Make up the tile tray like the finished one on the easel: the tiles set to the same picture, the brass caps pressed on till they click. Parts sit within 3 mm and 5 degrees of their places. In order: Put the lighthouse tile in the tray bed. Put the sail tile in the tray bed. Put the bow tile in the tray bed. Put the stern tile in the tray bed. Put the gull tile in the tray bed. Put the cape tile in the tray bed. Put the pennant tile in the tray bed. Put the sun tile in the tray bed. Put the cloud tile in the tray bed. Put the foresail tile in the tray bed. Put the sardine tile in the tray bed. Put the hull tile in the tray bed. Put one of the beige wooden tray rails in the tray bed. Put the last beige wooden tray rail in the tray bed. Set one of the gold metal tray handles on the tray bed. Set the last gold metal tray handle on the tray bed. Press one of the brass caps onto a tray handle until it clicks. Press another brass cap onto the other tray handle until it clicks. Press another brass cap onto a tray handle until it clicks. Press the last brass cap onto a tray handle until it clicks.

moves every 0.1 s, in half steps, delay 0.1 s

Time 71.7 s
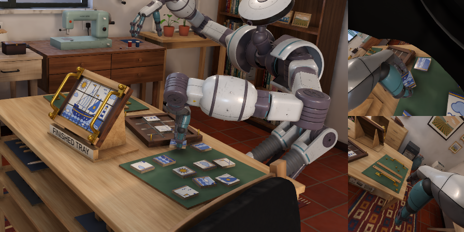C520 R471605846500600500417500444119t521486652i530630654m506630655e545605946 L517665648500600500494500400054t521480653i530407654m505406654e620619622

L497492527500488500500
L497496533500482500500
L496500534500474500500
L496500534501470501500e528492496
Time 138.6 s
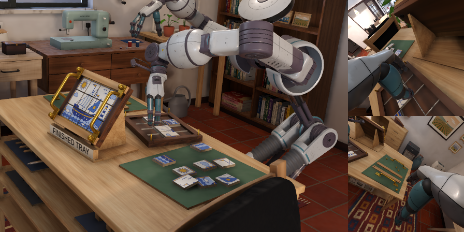C520 R471605846500600500417500444119t521486652i530630654m506630655e545605946 L489659683499600500489500599068t521486653i530398655m506398655e575571647

L527498455499536504500e582534442
L529500453500536503500e587552439
L527500452500538503500e590558442
L526500451500538503500e594548450
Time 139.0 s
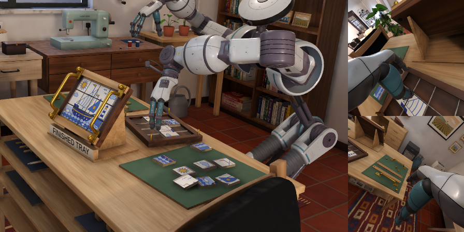C520 R471605846500600500417500444119t521486652i530630654m506630655e545605946 L496659672497600500521500598068t521486653i530398655m506398655e597580632

L524500452503538503500e595548457
L524500452503536503500e597554461
L524500452502536504500
L523502451502538504500
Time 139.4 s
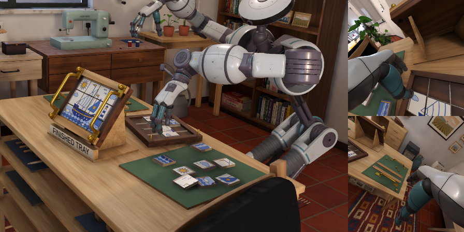C520 R471605846500600500417500444119t521486652i530630654m506630655e545605946 L501658661496600502547500588068t521486653i530398655m506398655e617590625

L523502451503538503500
L520500451503538503500
L517500448503538503500
L514500448503536503500
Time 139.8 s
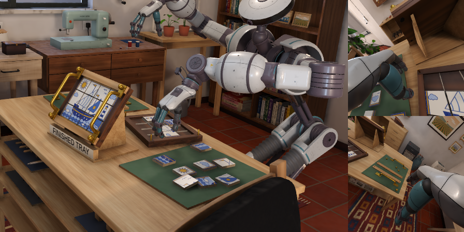C520 R471605846500600500417500444119t521486652i530630654m506630655e545605946 L505658651495600504570500571068t521486653i530398655m506398655e635596622

L514500448504536504500
L514500448504538504500
L516500447503538503500e551514503
L514500448503536503500
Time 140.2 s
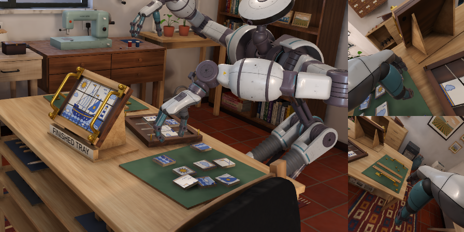C520 R471605846500600500417500444119t521486652i530630654m506630655e545605946 L509659640496600507587500549068t521486653i530398655m506398655e648601622

L512500448504536501500
L513502447504538501500
L512500448504538501500
L511500446503538500500
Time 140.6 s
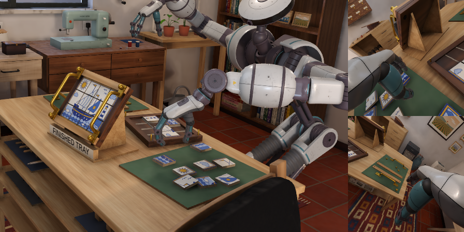C520 R471605846500600500417500444119t521486652i530630654m506630655e545605946 L511659631497599510597500526068t521486653i530398655m506398655e653603622

L509500446503538500500
L509500446503538500500
L510500447503538500500
L510498447503538500500e474494498
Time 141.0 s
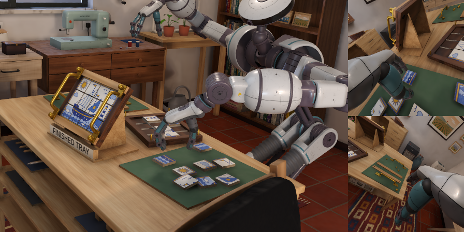C520 R471605846500600500417500444119t521486652i530630654m506630655e545605946 L514659619500599512600500498068t521486653i530398655m506398655e652604622

L510500450503538500500e467492497
L509498449503538500500e459494498
L510500447501536499500e452496497
L507500447501536499500
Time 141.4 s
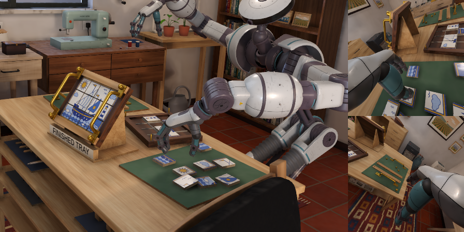C520 R471605846500600500417500444119t521486652i530630654m506630655e545604946 L516658607504599514594501467068t521486653i530398655m506398655e643603621

L509500449503538497500
L510504450501538496500
L507502450500538497500
L510502450500536497500
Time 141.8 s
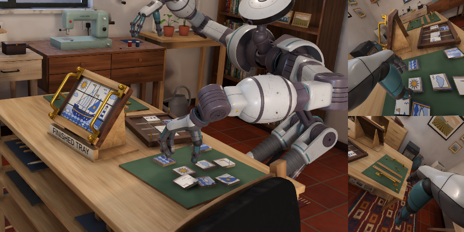C520 R471605846500600500417500444119t521486652i530630654m506630655e545604946 L518658597508599514583502445068t521486653i530398655m506398655e633603621

L510502450501532496500
L510504453500526494500e428494514
L509508460498518496500
L506514470498510496500
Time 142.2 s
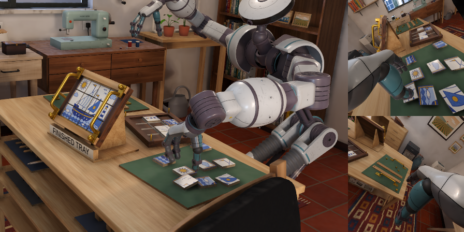C520 R471605846500600501417500444119t521486652i530630654m506630655e545605946 L521659585512598513567502426068t521486653i530398655m506398655e615604623

L503522481498506496500
L502532491
L503532497
L501528499
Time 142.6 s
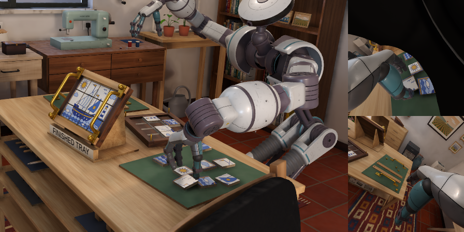C520 R471605846500600500417500444119t521486652i530630654m506630655e545605946 L522663582513598512564501423068t521486653i530398655m506398655e611605624

L499524499
L499520499
L500516500
L501514501
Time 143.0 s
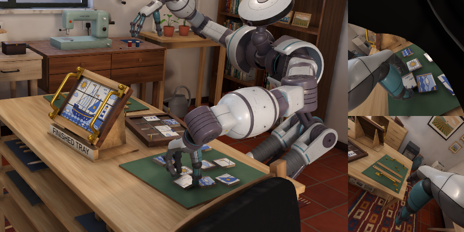C520 R471605846500600500417500444119t521486652i530630654m506630655e545605946 L522669582514598512564500423068t521486653i530398655m506398655e610608624

L501510501
hold
hold
hold
